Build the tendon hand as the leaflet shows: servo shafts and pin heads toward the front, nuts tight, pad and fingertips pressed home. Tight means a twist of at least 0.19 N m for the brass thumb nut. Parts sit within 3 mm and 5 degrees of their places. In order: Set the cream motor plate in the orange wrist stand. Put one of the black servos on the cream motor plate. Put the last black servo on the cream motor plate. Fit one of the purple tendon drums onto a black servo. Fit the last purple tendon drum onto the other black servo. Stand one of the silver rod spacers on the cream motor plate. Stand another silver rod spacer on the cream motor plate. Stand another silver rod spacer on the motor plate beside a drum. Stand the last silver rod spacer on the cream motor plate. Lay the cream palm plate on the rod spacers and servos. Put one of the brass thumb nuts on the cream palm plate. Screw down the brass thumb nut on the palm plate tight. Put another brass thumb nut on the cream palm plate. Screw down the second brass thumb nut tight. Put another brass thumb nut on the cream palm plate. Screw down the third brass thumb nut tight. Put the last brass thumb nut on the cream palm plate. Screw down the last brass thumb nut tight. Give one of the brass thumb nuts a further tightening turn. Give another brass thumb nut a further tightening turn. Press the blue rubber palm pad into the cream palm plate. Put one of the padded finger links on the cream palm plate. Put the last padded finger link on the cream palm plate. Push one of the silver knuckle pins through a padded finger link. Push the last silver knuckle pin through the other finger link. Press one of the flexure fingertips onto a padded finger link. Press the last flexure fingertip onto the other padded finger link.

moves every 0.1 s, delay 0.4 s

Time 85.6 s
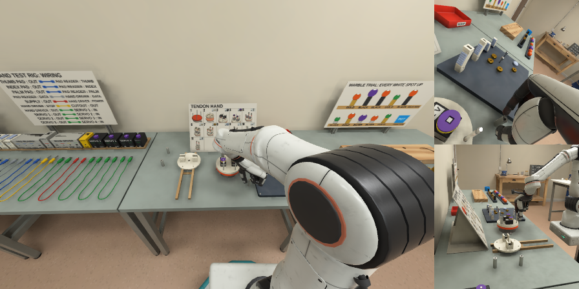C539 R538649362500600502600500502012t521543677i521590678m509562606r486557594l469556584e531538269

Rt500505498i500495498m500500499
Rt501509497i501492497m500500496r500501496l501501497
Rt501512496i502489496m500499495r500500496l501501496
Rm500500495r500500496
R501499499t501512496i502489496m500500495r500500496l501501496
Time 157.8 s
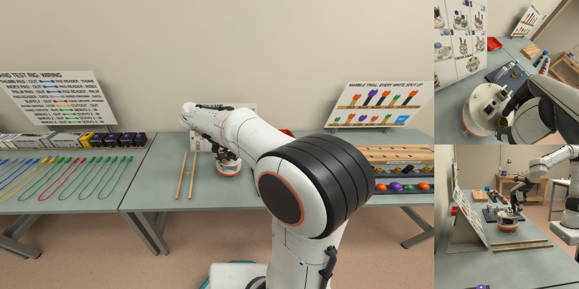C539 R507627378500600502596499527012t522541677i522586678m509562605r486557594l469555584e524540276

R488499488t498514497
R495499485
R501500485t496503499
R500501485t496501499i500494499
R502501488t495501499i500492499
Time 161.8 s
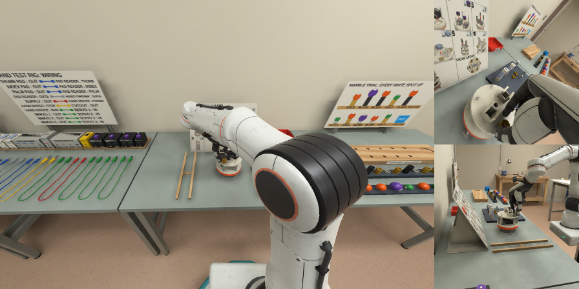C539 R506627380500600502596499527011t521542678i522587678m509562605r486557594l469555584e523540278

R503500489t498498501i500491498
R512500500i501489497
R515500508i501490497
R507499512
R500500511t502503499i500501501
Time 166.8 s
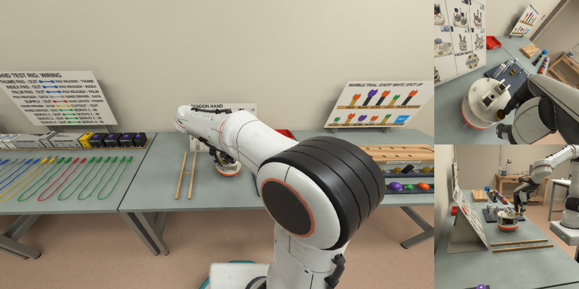C539 R504628374501600503596499527009t521546677i521591679m509562605r486557594l469555584e525539274

R497499503t504508498
R488498493t503510497i500502500
R490498487t502509498
R499499485t500501500
R501499484t499498501i500496499
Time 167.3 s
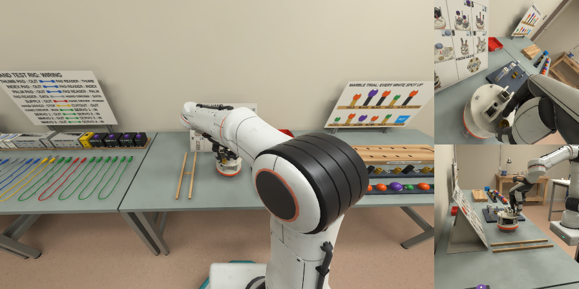C539 R507628380500600502596499527013t521539678i522586678m509562605r486557594l469555584e523540278

R498499485t498497501i500494499
R502499493i500492498
R510500500t499499500
R510499503t500499500i501492498
hold
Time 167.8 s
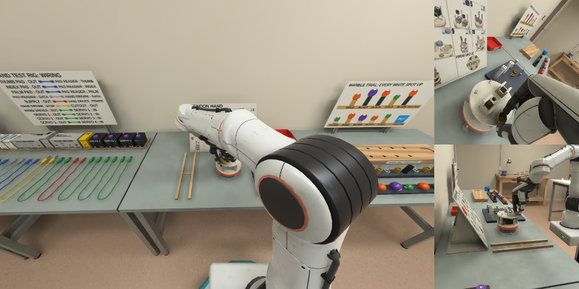C539 R504627375501600503596499527008t523548676i522592679m509562605r486557594l469555584e524539275

Ri500501500
Ri499503501
hold
R504500502
R507501505i500501500
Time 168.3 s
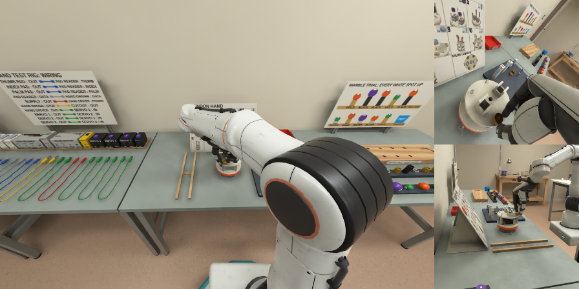C539 R506627374500600502596499527006t521546677i522584677m509562605r486557594l469555584e525539273

R504501507
R500501510
R501502512t504505499
R504501512t505507499
R496500503t506510498
R486500493t504513498
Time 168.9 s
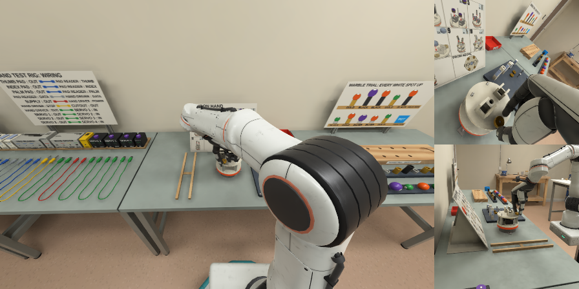C539 R507628377500600502596499527012t517541677i522587678m509562605r486557594l469555584e525540276

R488499487t503511498
R498499486t500502500
R501500486t498497501i500493499
R499501487t497495501i500492498
R506500495i500491498
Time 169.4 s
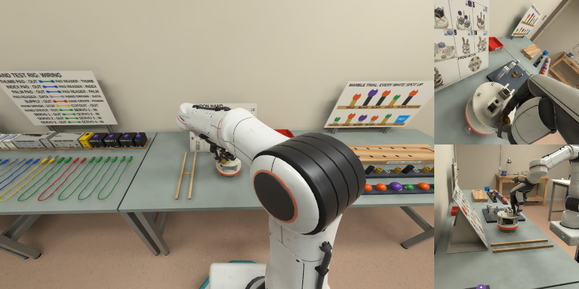C539 R503628377501600503596499527006t524550676i522593679m509562605r486557594l469555584e523540277

R516500504i501490497
R513500511i501492498
R503499512i500499500
R501499513t503504499i499503501
R503499513t505506499
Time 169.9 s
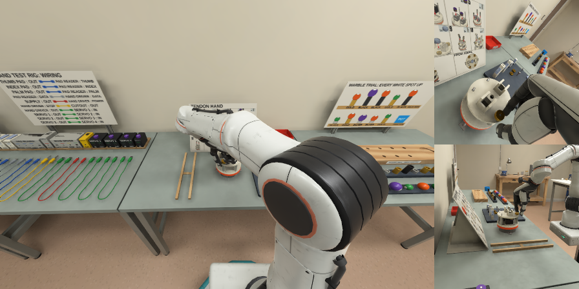C539 R507628374500600502596499527007t521546677i522585678m509562605r486557594l469555584e525539274

R495499505t506509498
R485498494t505512498
R489498488t503510498i500501500
R499500486t499501500i500499500
R501500485t498497501
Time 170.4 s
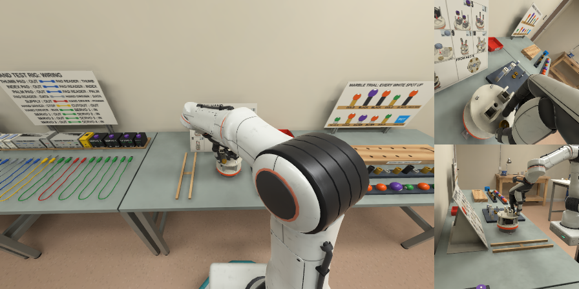C539 R507628380500600502596499527014t520539678i522586678m509562605r486557594l469555584e524540278

R499500486i500493499
R506500494i501491498
R516501503i501489497
R513500510i501491498
R503499512i500498499
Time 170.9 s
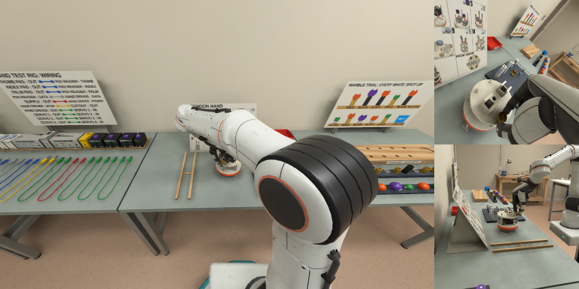C539 R504628375501600503596499527009t522547676i521594680m509562605r486557594l469555584e524540275

R501499513t502505499i499503501
R504499513t504507499i499504501
R500499507t505509498
R493499499t507511497i500503500
R495499491t503505497i499507500
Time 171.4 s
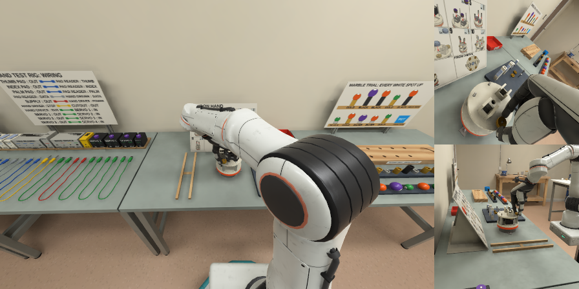C539 R507628378500600502596499527012t517539678i522584677m509562605r486557594l469555584e524540277

R501499488501498500500
R503499491501486500500t499497499
R502500495500473500500t499498500
R501499498500466500500t498498500
R501499499500466500500t498497501i500501500
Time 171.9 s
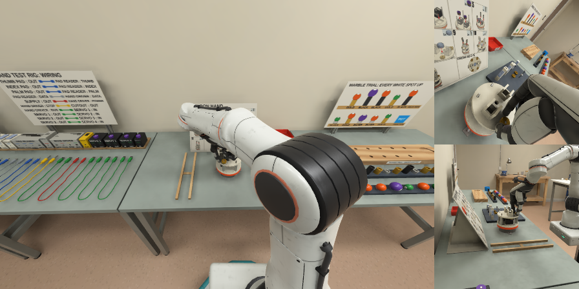C539 R506628377500600503596499528011t524544675i522591678m509562605r486557594l469555584e524540276

R501499499500478501500
R501499500501492501500t499498501
hold
hold
R500500500501500498500t500501500i500498500
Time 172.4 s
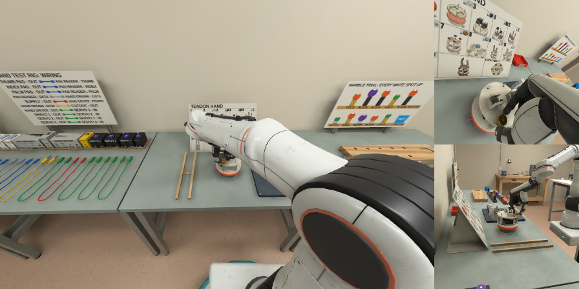C539 R506628376500600501571499570015t522541676i521593678m509562605r486557594l470555584e531537263

R498501500501500495500t500502500
Rt500509498i501492498m500500497r500500497l501501498
R500500500t500501500i500499500m500500501r500500499l501500500
Rt500506499i500494499m500500499r500500498l500500499
Rt501510498i502488497m500500496r500500496l500501497
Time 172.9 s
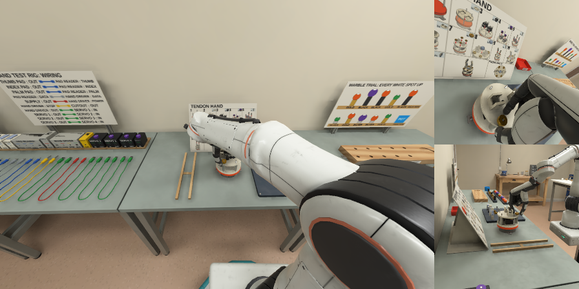C539 R506628376503600503569496572015t522540676i522591678m509562605r486557594l470555584e532537262

Rt502517495i503482494l501501496
Rt501516495m500500495r500500496l501501496
Rt501517495i502484495m500500496r500501496l501501497
Rm500500496r500501496l500501497
Rm500500496r500501496l500501497
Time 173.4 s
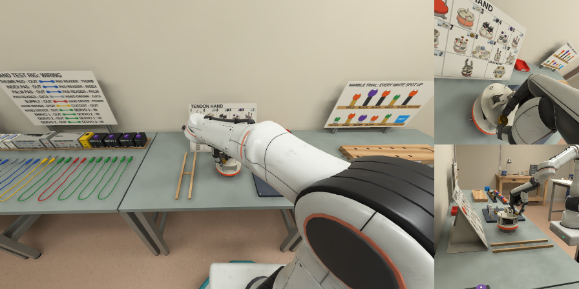C539 R506629376504600503569495572007t522546676i523586677m509562600r486557589l470556581e531537262

Rm500500496r500501496l500501497
Rm500500496r500501496l500501497
Rm500500496l500501497
R500500499500503500500m500501497r499502498
R501501499501520500500
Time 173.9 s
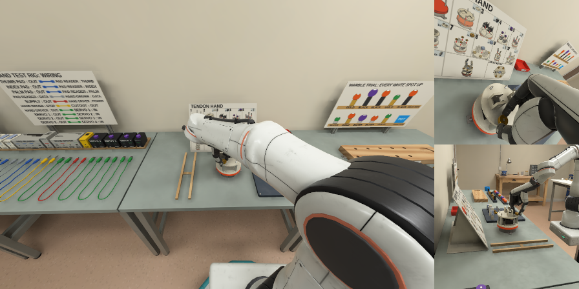C539 R506629376504600503569495572006t522546676i522586677m509562595r486558584l470558576e531537262

R501500500501539500500t502516495m500502498r499502499
R501500500502549500500
R500500500502552500500
R501500499501553501500t505517495i502484495
R501501499501554501500
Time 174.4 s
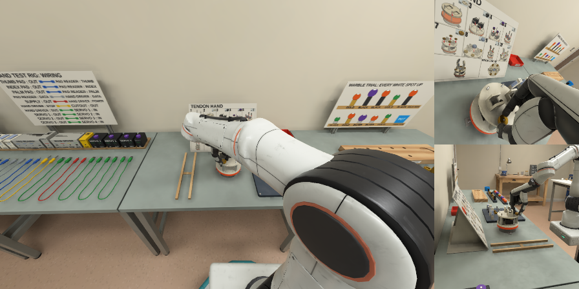C539 R506629376504600504582495557005t521548675i523585677m509563590r485560580l469559573e529537266

R501501499500539500500
R501502500499517500500t504515496
R501501499t502514496i503485495
hold
Ri503484495
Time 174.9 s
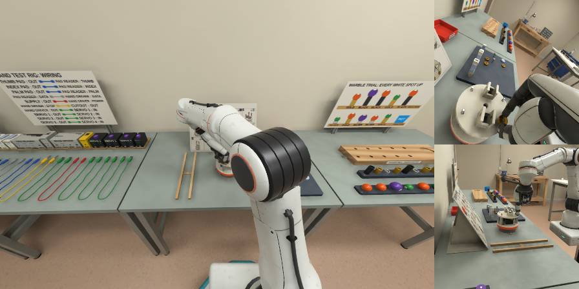C539 R505628377506600503592496461003t520550675i523583677m509564589r485561580l469559573e516548294

Rt502513496i502485495
Rt501506499i500493498
Rt501499500i500501500m500500501r500500501l500500501
Rt501499500i500502500
Rt501497500i500503500m500499501r500499501
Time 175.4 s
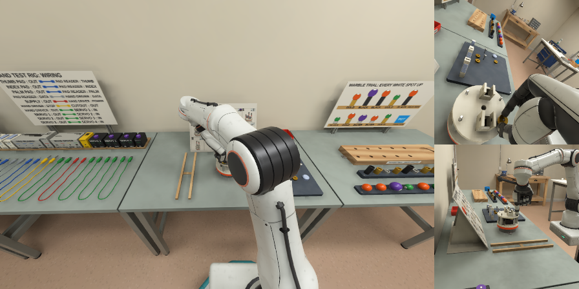C539 R505628377506600502591496458003t520550675i524583677m510564589r485561580l469559573e516548295

Rt501497500i499503500m500499502r500499501l501499501
Ri499503500m500499504r500498503l501498503
Rt501498501m500499504r500499504
Rm499499504r500499504l501499503
Rt501499501m499499504r500499503l501500503
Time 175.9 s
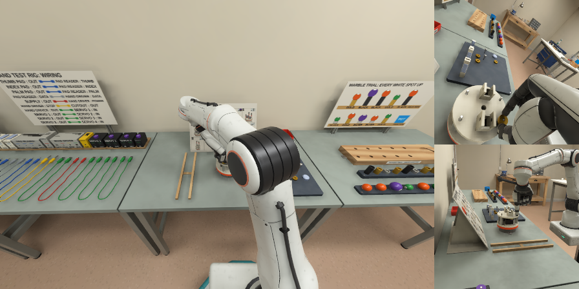C539 R505628377506600502591496458008t520546675i523587678m510564590r486560581l468559574e516548295

Rt501499500l501500502
Rr500500501
Rt500499500m500500501
Ri499500500m500500501r500500501l500500501
Rt500498501i500502500m500500501
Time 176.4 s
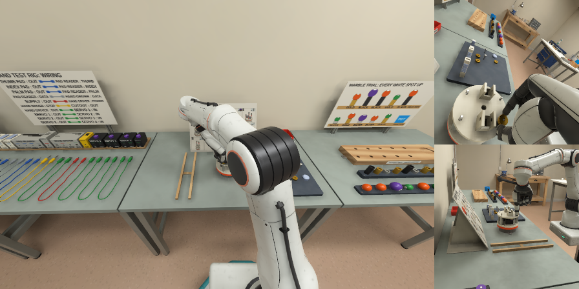C539 R505628378506600502591496458011t521544676i522590678m509562597r486558586l469557578e516548295

R503489500500499499500t500496501i499503500m500500504r500499503l501499503
R505473501500497500500t500495501i499503500m500500505r500499504l501499504
R517468499500494500500t500497500m500500503r500500503l500500502
R534475496500492500500t500499500m500500503r500500503l500500502
R546491496499490501500m500500503l501500502
R549505497499490501500r500500502
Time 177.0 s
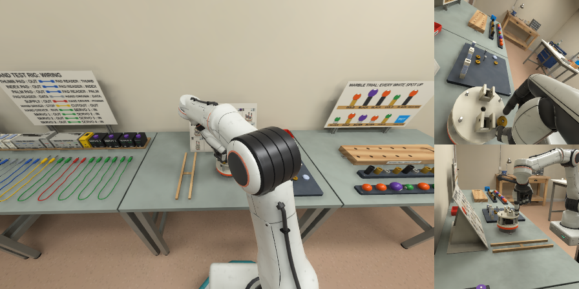C539 R506625378506600502591495459015t521541676i522592678m509562600r486557589l470556581e516548294

R550514496500490500500
R551516494501489499500
R550515493501489499500
R550515493500490500500
R551515493500490500500
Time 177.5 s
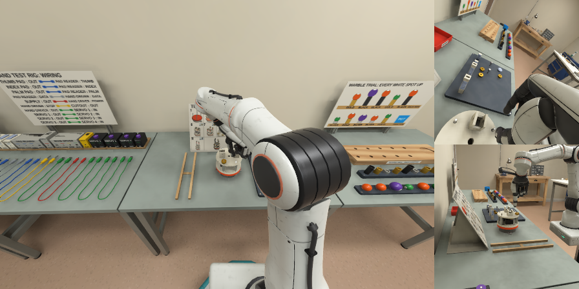C539 R528621376503600502597497477018t521539676i521594678m509562605r486557593l470556585e527541282

R550515495500490499500
R549515496501490499500
R549516497501490499500
R551516497501490499500
R552515496501490499500
